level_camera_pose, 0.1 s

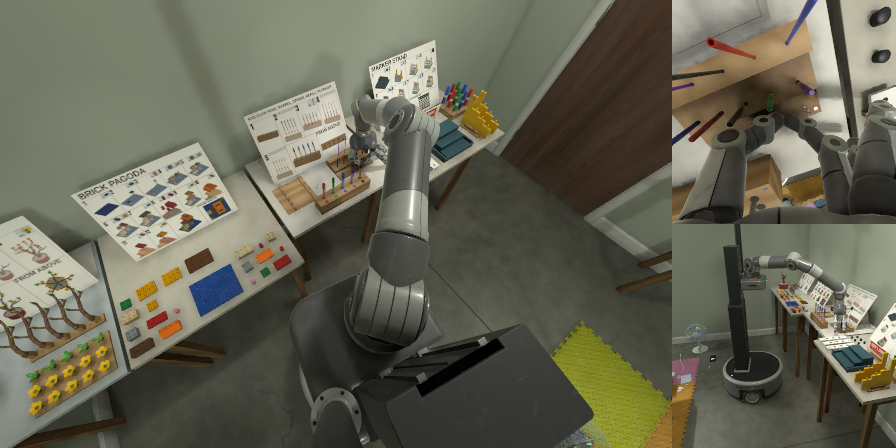R 119 879 846, 6 100 8, 98 -7 19, 0, tips 0 -12 176, 30 114 166, 0 9 178, -30 106 171. Base. Head -25 60. Camera 1695, 0 87 50, 100 0 0
R530720461506600508598493519000t500500500i500500500m500500500r500500500 B500500500 E500500

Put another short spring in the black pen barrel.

R530719461t500504498m500494498r500500499
